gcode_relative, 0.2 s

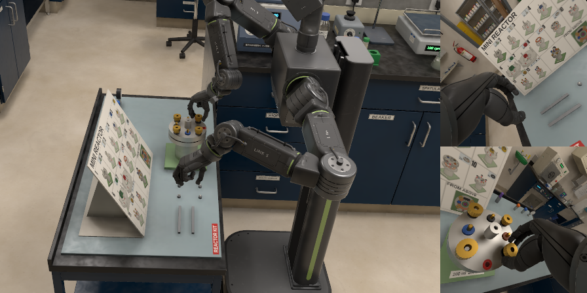R 377 -34 171, 0 0 -100, 84 -54 0, 29, tips 14 18 104, 20 60 106, 5 61 105, -8 36 48, -18 35 44. L 408 372 207, 0 0 -100, -100 0 0, 33, tips 12 -17 104, 20 -62 106, 5 -62 105, -8 -34 55, -18 -33 50. Base. Camera 452 1534 1146, -8 -82 -57, -100 4 8

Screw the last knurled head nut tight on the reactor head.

T1 G91 G1 X-0.1 Y1.1 Z0.2 A-0.4 B0.1 C22.7 S31.6
T1 M100 (thumb) 0.1 1.5 -0.1
T1 M100 (index) 0.3 -2.0 0.1
T1 M100 (ring) 0.0 -1.1 2.8
T1 M100 (little) 0.9 0.4 3.0
T2 G91 G1 X0.0 Y0.0 Z0.0 A0.0 B0.0 C0.0 S32.3
